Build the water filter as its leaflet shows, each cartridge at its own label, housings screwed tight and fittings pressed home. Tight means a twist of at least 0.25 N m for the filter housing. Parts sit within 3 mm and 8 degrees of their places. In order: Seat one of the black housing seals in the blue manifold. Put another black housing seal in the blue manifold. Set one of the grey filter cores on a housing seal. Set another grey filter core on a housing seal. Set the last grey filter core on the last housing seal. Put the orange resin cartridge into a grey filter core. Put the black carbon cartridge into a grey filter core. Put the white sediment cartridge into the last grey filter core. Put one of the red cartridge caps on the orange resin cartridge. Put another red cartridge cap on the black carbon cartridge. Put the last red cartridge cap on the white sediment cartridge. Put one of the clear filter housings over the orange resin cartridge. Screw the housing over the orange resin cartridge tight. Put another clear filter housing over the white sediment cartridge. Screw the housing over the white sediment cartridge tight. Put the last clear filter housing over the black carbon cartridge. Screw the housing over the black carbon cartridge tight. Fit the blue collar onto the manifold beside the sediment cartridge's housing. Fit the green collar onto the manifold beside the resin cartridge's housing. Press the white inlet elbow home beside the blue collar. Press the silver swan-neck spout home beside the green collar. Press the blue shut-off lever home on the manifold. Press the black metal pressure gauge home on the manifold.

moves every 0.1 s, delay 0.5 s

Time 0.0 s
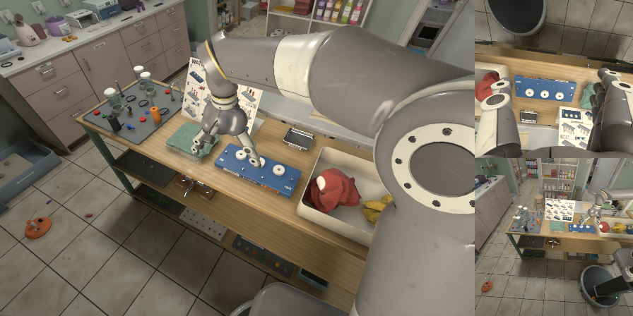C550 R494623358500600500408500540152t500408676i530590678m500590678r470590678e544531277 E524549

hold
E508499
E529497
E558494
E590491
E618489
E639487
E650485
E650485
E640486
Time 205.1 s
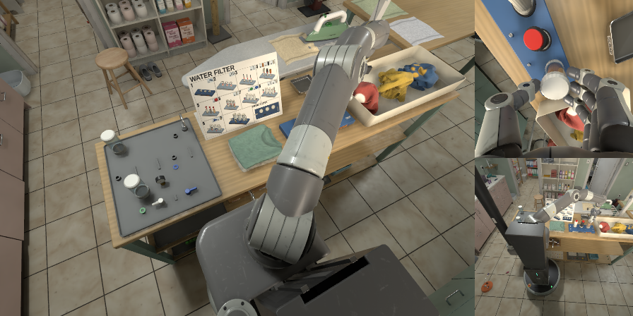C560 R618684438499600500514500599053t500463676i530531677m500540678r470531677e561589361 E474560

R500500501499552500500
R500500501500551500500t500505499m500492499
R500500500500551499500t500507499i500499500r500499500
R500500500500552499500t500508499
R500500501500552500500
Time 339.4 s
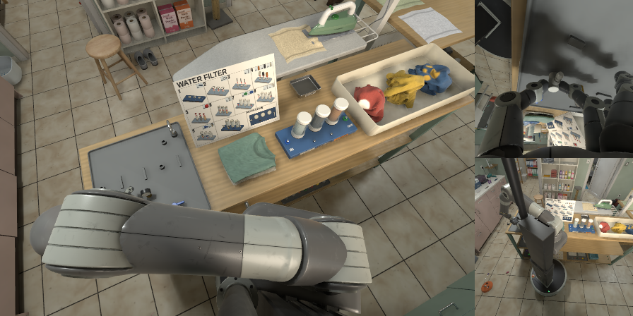C564 R414711291534588533430500572015t500479675i530613666m500517677r470613666e457578259 E512564

R550477528i500493503r500498501
R553485530i500495502r500498501
R554490531
R554495531
R554499530
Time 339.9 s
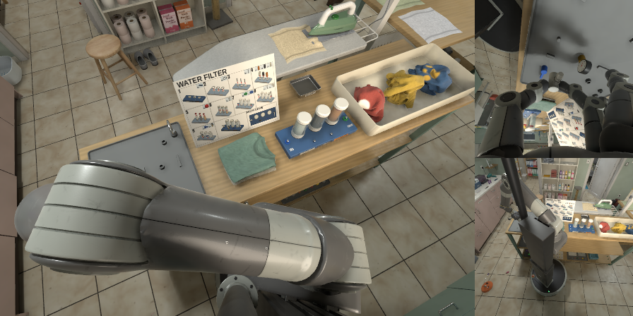C564 R425690297533588533430499571015t500479675i530601674m500517677r470602673e467560261 E512564

R554501531
R554503531
R554505531
R554506531
R554507530
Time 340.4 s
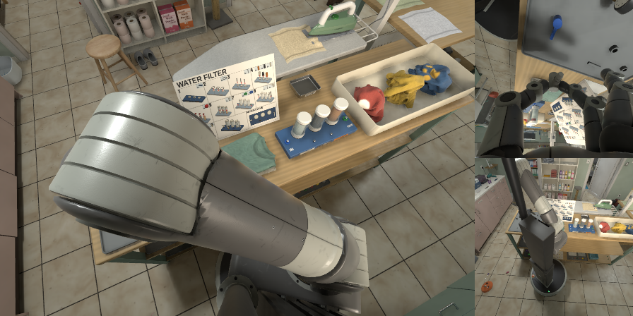C564 R454684314533588533430500571015t500479675i530595676m500517677r470600675e483544267 E512564

R554508530
R553508530
R553509530
R554509530
R554509531
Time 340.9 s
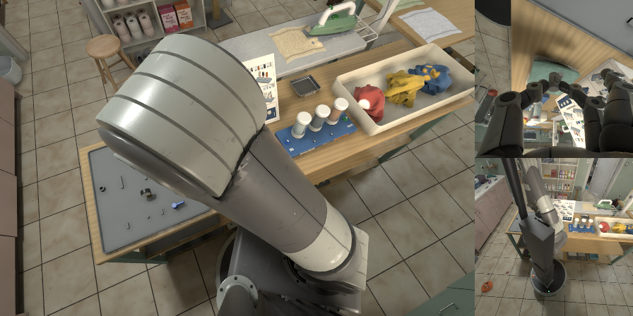C564 R484687331534588533430500571015t500479675i530595676m500517677r470600675e492538275 E512564

R553509531
R553509531
R554509531
R553509531
R550508529
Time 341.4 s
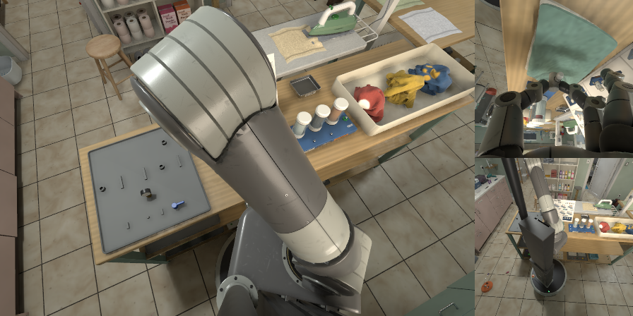C564 R511692346534588532430500572015t500479675i530595676m500517677r470600675e494540285 E512564

R544507526
R530506519
R517504511
R507501505
R502500502
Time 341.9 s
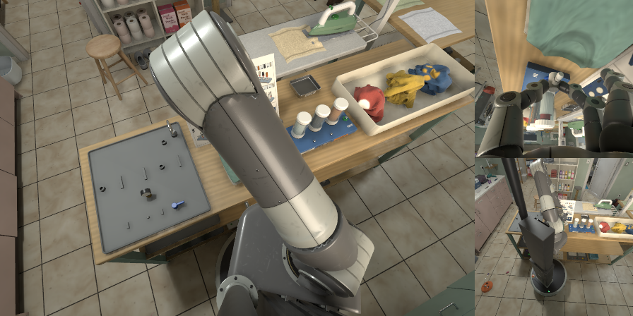C564 R544698365534588532430501572015t500479675i530595676m500517677r470600675e492550300 E512564

R500500501
hold
R500500500
hold
hold
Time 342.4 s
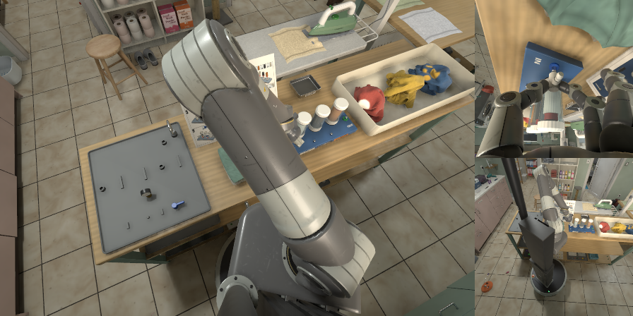C564 R556700372534588533430500572015t500479675i530595676m500517677r470600675e492558310 E512564

R500501500501503500500
R500502499501505501500
R500504499502505502500
R501505500502505502500
R500507500
R500508500
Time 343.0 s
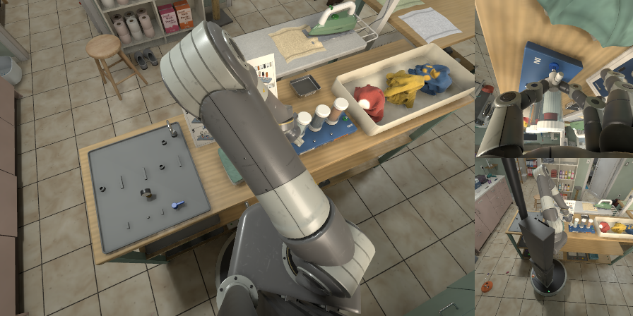C564 R556700372534588533430500572015t500479675i530595676m500517677r470600675e491559310 E512564

R500508500
R500506500
R500504500
hold
hold
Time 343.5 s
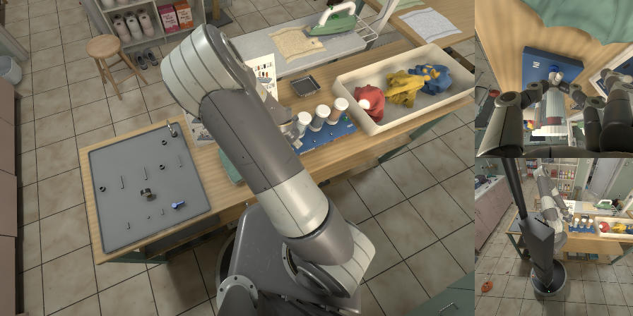C564 R556703372534588532436497577015t500479675i530595676m500517677r470600675e490561312 E512564

R500503499t500516494m500477490
R500506500t500519492m500472487r500499500
R500507500m500471487
R499508499r500499500
R499508499r500497501
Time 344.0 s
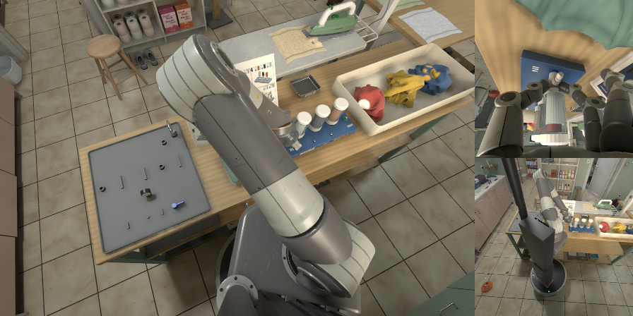C564 R556706372534588532436497577015t500479675i530595676m500517677r470600675e487565312 E512564

Rm500469486
Rm500469485r500497501
hold
R499507499
R499502499
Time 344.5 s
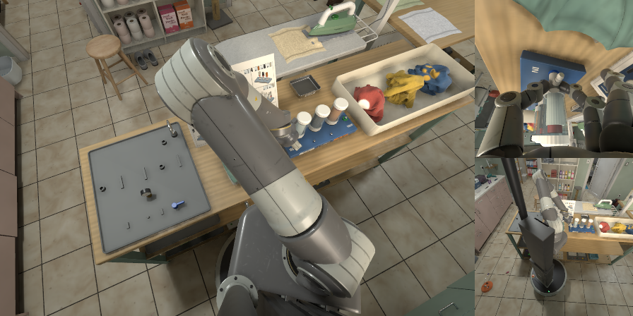C564 R556706372535588533437496577014t500481674i530595676m500518677r470598675e486566313 E512564

R499498499
R500498499t500519492m500468485
hold
hold
Rt500510496m500484493
R499499499t500501500m500499500
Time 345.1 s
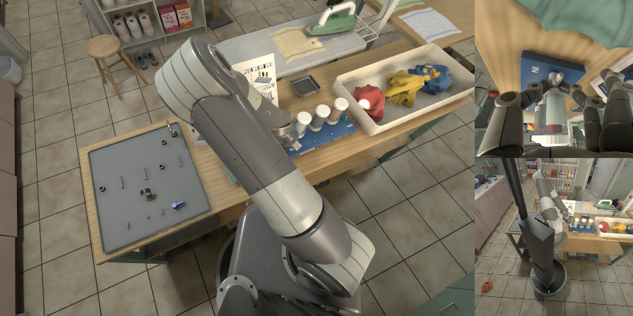C564 R556706372535588533436496577014t500480675i530595676m500518677r470594676e486566312 E512564

R499500499t500498500m500501500
Rt500497500m500502500
R500500500t500496499m500503499
Rt500493500i500509496m500507500r500509496
Ri500519490m500507500r500517491
Ri500520489r500517490
Rt500498501i500516489r500516489
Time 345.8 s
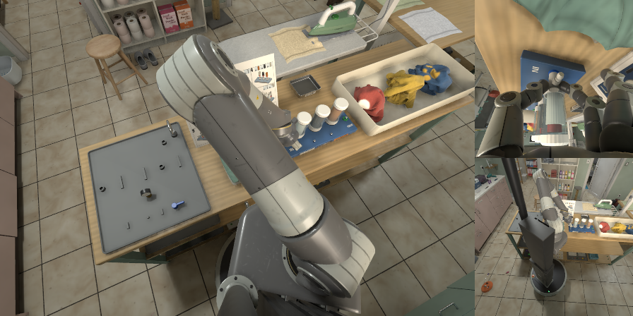C564 R556706372534588532436496577017t500479675i530595676m500519678r470594676e487565312 E512564

Ri500511491r500515489
R500499500i500505496
R500492500t500499500i500510491r500507494
R500485499500501500500t500501500i500508493r500503497
R498479499500502500500t500503499i500505496m500495499r500500499
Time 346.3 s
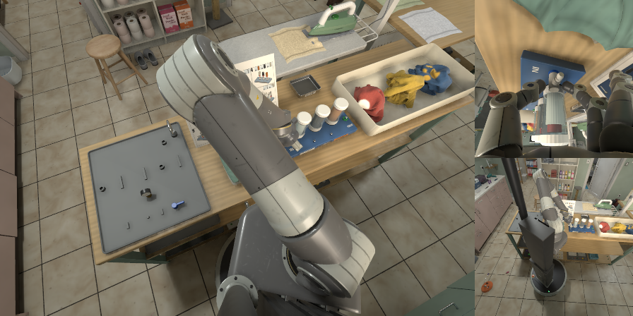C564 R556706372534588532436497577032t500472675i530611668m500527678r470608669e487565312 E512564

R496474501500503500500t500502500i500504496m500498500r500501499
R494471502499504501500t500504499i500502498m500495499r500499501
R488473503499508502500t500501500i500502498m500499500r500501500e559461493
R480475504499512502500t500499501m500501501r500501500e541475492
R473477503497515502500m500502501e528484493
